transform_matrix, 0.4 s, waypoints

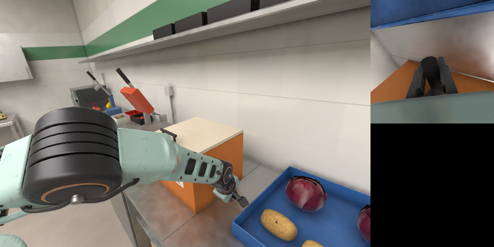R 764 -172 47, 52 12 -85, -85 0 -52, 22. Camera 324 -502 562, 56 75 -35, 78 -62 -10
matrix: 0.064 -0.854 0.516 0.764 -0.993 -0.002 0.120 -0.172 -0.102 -0.520 -0.848 0.047; gripper: 0.022

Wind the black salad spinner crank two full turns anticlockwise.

matrix: 0.061 -0.858 0.510 0.842 -0.993 0.000 0.119 -0.172 -0.102 -0.513 -0.852 0.050; gripper: 0.000
